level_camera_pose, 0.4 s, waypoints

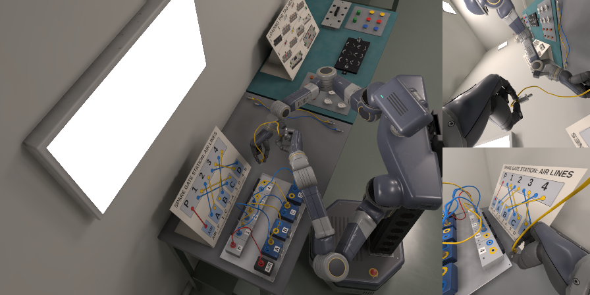R 18 1526 935, 6 80 -59, -97 -9 -22, 1, tips 16 35 124, 17 57 125, 7 45 63, -10 42 56, -22 41 51. L 88 1269 888, -72 21 66, -66 9 -74, 0, tips 17 -36 107, 19 -54 108, 7 -45 63, -10 -43 55, -22 -42 51. Base. Camera 1633, -9 83 55, 99 11 0
R504881484506580441403491478001t500500500i500500500m500500500r500500500l500500500 L522817472428521566434509426000t500500500i500500500m500500500r500500500l500500500 B500500500

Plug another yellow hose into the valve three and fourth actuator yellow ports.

R493880456509582444401502486000t502512496i502488495 L530832454428521566434509426000t502492496i501507496m500501501l501500500
